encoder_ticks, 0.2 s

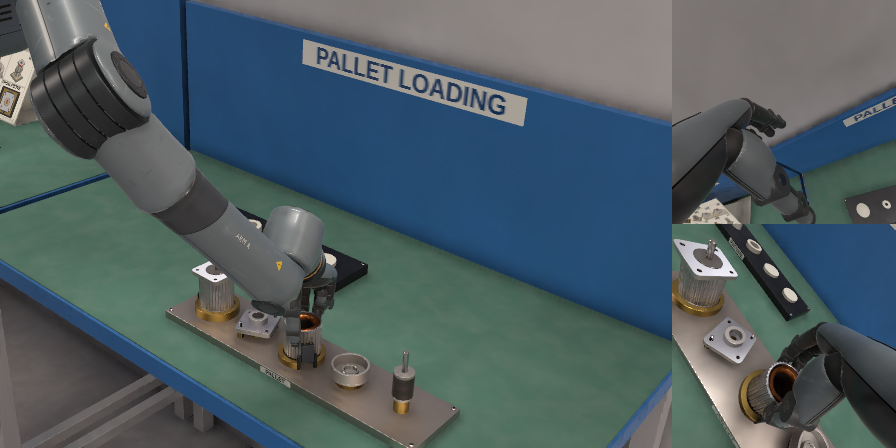R joints -48 53 -3 87 -52 19 88, 237 -489 70, 0 -2 -100, 98 21 -1, 48, tips 17 13 124, 26 77 125, 6 78 125, -13 42 57. L joints 110 41 -69 76 -101 88 -121, 578 -55 647, 0 0 -100, -100 0 0, 96, tips 17 13 122, 29 -106 123, 6 -107 125, -18 -107 121. Torso joints 891. Camera -696 -1005 769, 80 40 -45, 47 -88 5
1506,2645,2013,3033,1457,2270,3046,48,17,13,124,26,77,125,6,78,125,-13,42,57,3297,2515,1261,2918,904,3050,673,96,17,13,122,29,-106,123,6,-107,125,-18,-107,121,891

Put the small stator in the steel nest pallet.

1507,2643,2012,3031,1457,2269,3043,33,18,32,121,25,68,124,6,68,122,-13,41,58,3297,2517,1261,2920,904,3050,673,96,17,13,122,29,-106,123,6,-107,125,-18,-107,121,891
